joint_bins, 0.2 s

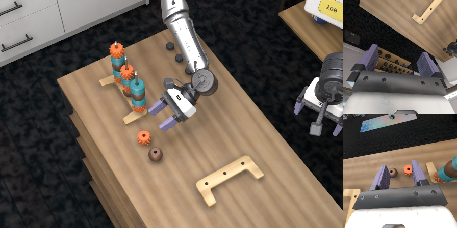R joints 71 51 -97 106 4 -76 -77, 612 -322 126, 83 -36 -42, -40 -92 0, 53. L joints 92 24 -65 96 94 -115 73, 508 89 385, 0 0 -100, 0 -100 0, 94. Torso joints 356. Camera 1292 206 1516, -44 -31 -85, -58 81 0

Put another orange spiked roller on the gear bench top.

132 153 130 156 131 124 123 143 128 128 128 128 128 128 128 255 128
